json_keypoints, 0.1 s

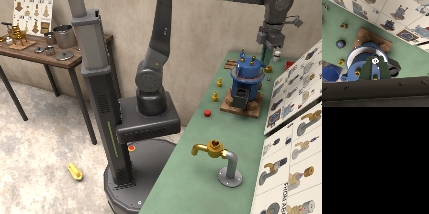R 497 -173 987, 0 0 -100, -9 -100 0, 14. Base. Camera -49 -948 1459, 12 78 -61, 98 -20 -6
{"arm": {"points": [497.0, -172.6, 1107.2, 498.5, -155.9, 987.2, 495.5, -189.7, 987.2]}, "base": [0.0, 0.0, 0.000]}

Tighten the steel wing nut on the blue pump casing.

{"arm": {"points": [497.5, -172.2, 1106.7, 498.4, -159.4, 986.7, 496.4, -185.3, 986.8]}, "base": [0.0, 0.1, 0.000]}
